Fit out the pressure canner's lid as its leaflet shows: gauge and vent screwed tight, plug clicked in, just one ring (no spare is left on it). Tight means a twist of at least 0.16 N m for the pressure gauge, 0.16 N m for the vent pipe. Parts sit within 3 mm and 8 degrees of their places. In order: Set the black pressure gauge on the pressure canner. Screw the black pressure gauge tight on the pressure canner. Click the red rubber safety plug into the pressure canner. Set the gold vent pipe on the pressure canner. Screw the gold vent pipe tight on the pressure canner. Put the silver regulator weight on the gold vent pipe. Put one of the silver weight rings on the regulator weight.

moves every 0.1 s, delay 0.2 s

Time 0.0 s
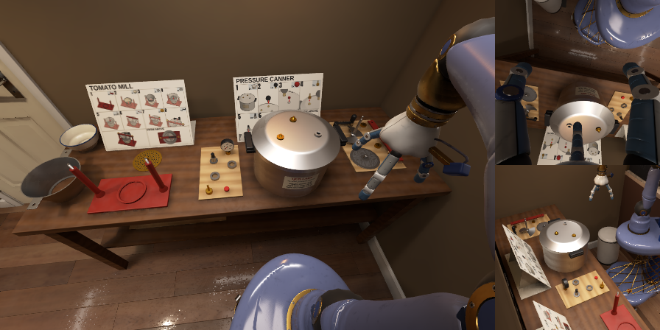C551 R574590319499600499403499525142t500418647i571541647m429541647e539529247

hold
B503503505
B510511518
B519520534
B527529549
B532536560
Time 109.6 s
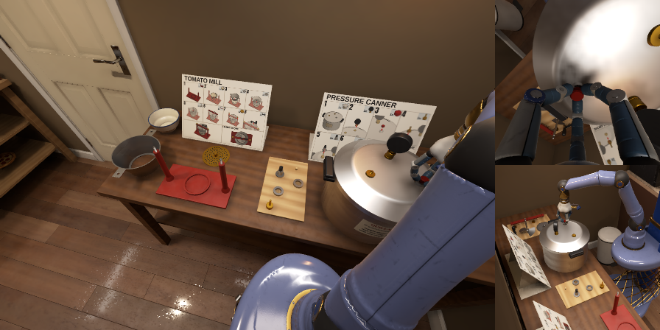C551 R623618334499600501488499599016t500484646i513508646m485508646e564537283

R500502499
R500500499
hold
R500500499
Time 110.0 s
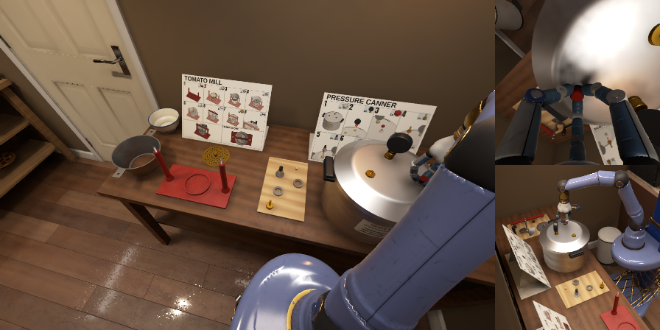C551 R623618334499600501488499599016t500484646i513508646m485509646e564537283

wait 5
R500501500
hold
R500502500i487490493m516490490
hold
hold
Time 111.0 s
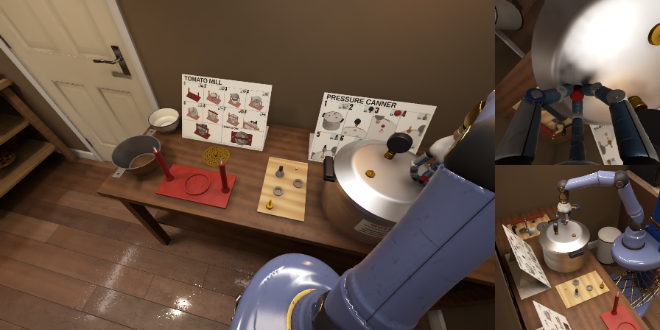C551 R624618334499600501488499599016t500484646i513508646m485509646e565537283

R500503500
hold
R500504500
hold
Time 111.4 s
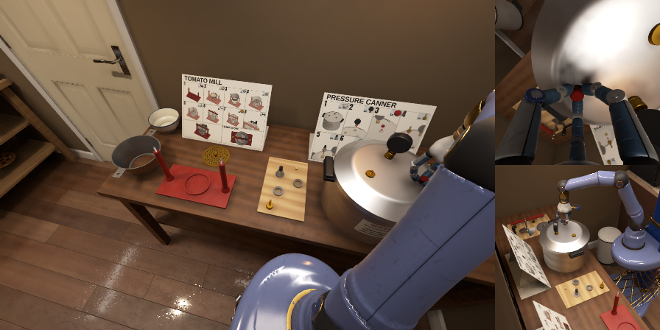C551 R624618334499600501488499599016t500484646i513507646m486509646e565538283

R500504500i486491492m514489492
R500504500
R500505500
hold
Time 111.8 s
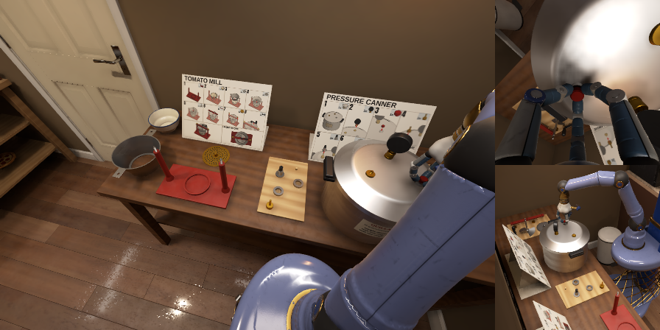C551 R624619334499600501488499599016t500484646i513507646m486509646e565538283

R500505500
hold
R500506500
hold
R500506499
hold
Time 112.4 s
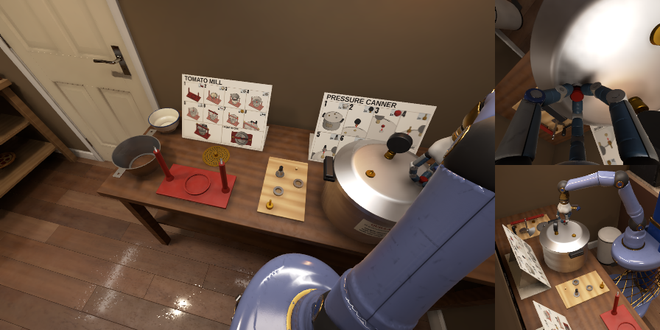C551 R624619334499600501488499599016t500484646i513507646m485508646e565538283

R500500500500500500500
hold
hold
hold
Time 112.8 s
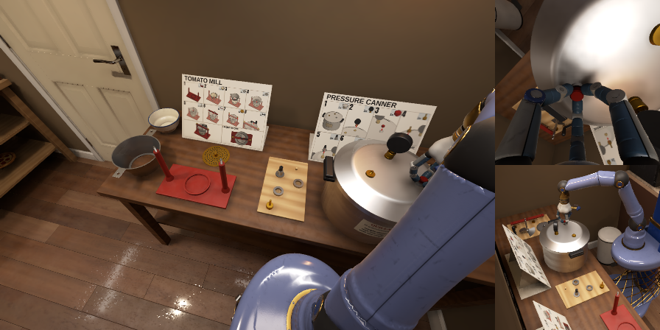C551 R623619334499600501488499599016t500484646i513507646m485508646e564537283

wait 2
Ri487492493m514490492
Rt500506497i494496497m507495496
Rt500499500i500499500m500500501
Ri501500500m499500500
Rt500499500i501501500m499501500
Rt500498500i502501500m498501500
Rm498501500
hold
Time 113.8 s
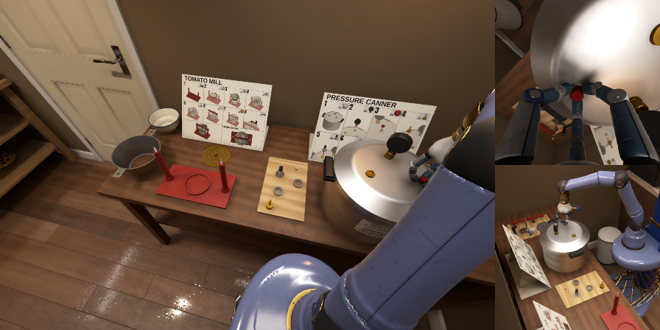C551 R623619334499600501488499599022t500481646i515508647m483510646e564537283

Ri503502500m500500499
Rt500499500m500500499
Rm499500500
R500499500
R500498500
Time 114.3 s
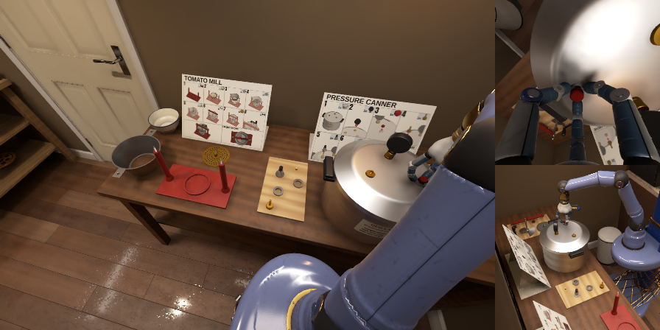C551 R623619334499600501488499599025t500479646i518510647m482510646e564537283

R500497500
R500497500
hold
R501499500
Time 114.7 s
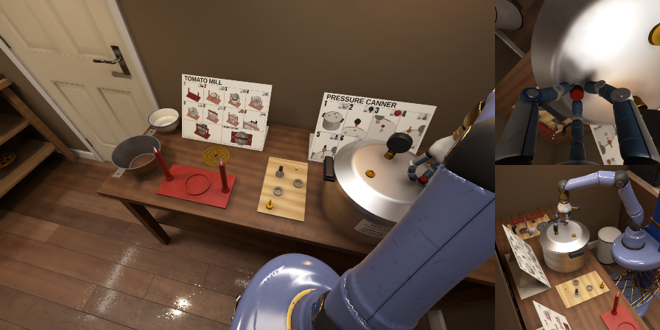C551 R623618334499600501488499599026t500479646i518510647m481510646e564537283

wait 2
Ri499500500m500501500
Rt500504500i495498500m504499500
hold
Rt500504501i495497500m503498501
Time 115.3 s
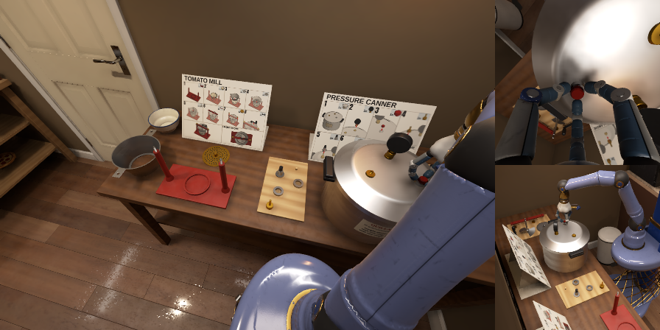C551 R624618334499600501488499599026t500479646i518510647m482510646e564537283

Rt500499500i495497499m503498500
Rt500503499i496497498m503498499
Rt500509495i489493493m510494494
Rt500515493i483490489m517490490
Rt500515492i481489488m518490489
